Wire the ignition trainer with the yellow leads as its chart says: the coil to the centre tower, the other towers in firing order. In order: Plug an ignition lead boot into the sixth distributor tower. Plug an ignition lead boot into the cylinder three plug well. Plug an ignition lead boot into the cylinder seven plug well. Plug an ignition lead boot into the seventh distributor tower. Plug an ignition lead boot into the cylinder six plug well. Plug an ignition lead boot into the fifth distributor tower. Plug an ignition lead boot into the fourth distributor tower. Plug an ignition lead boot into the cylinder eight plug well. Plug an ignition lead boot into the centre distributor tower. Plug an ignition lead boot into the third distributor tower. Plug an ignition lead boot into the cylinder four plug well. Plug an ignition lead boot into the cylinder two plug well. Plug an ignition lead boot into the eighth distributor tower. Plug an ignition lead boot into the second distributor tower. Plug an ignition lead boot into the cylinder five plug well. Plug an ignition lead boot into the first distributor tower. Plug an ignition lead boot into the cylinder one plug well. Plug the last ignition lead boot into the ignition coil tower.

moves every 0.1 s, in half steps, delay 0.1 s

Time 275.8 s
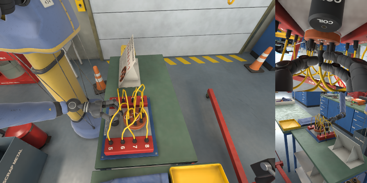C548 R478665355595530502495510599007t500483660i515513661m485511659e364562283

R519504506
R509502504
Rt500518488i500484492m500488494
Rt500516490i500487493m500491495
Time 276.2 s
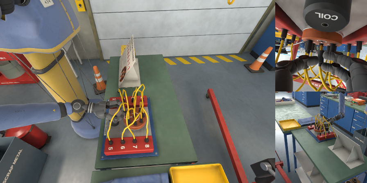C548 R482667355595530502494510599007t500483660i515513661m485511659e365565284

hold
hold
R501498502505500504500
R504502498511500508500
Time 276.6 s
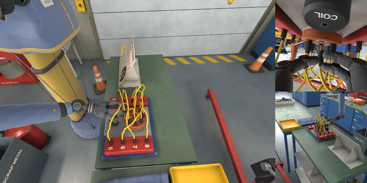C548 R482667355595531503494509599006t500483660i515513661m485511659e365565284

R505506497512500510500t500517489i500486493m500490495
R504508498509500509500t500516490
R500508500505500506500t500518488i500485492m500489494
R498508501t500517489
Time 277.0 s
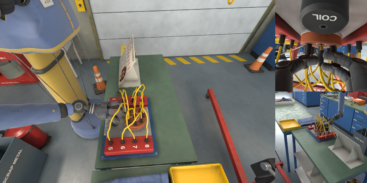C548 R483669354593536505494502600006t500483660i515513661m485511659e364562283

R498506501t500516490i500487493m500491495
R497506504t500517489i500486493m500490495
Rt500519488i500484492m500489494
Rt500520487i500483491m500487493
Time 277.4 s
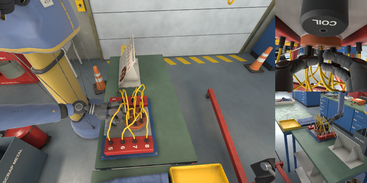C548 R483670354593537505494501600006t500483660i515513661m485511659e364562283

Rt500521485i500482490m500486492
R499500503
hold
hold
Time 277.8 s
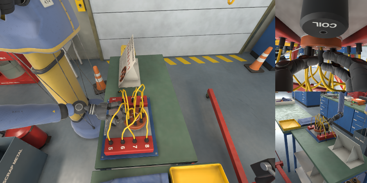C548 R483671354593537505494501600006t500483660i515513661m485511659e364562283

R499508503
R499516503501500497500
R499520503
R498522501501500497500
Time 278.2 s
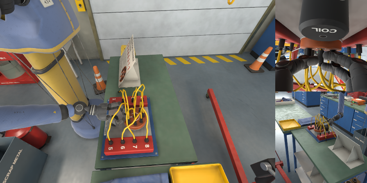C548 R483672354593536505494501600006t500483660i515513661m485511659e365563283

hold
hold
R499504503
R499498503
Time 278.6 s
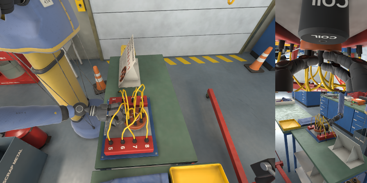C548 R483673354594535505494500600006t500483660i515513660m485511659e365565284

R499496503
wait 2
Rt500519487i500485491m500489493
Rt500508493i500495496m500498497
Rt500496498i500507499m500509500
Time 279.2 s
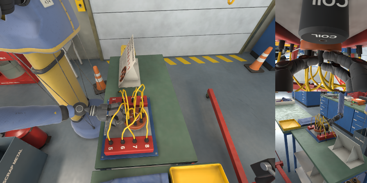C548 R483673354593535505494500600006t500483661i515513661m485511659e365564284

Rt500491500i500511500m500513501
Rt500489501i500512501m500514502
Rt500493500i500507501m500508501
Rt500498499
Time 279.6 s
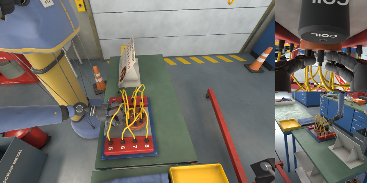C548 R483673354593535505494500600026t500474660i515523660m485523660e365565284

hold
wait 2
R495494503
R488488502
R471476501500502500500
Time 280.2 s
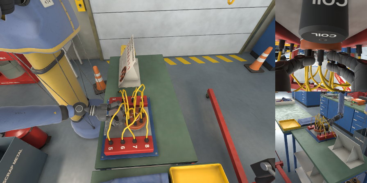C548 R483672354593535505494500600028t500474659i515524660m485525660e365564284

R448462504500504500500e467476492
R432452517508506507500
R426448536523504518500
R434460556534504527500
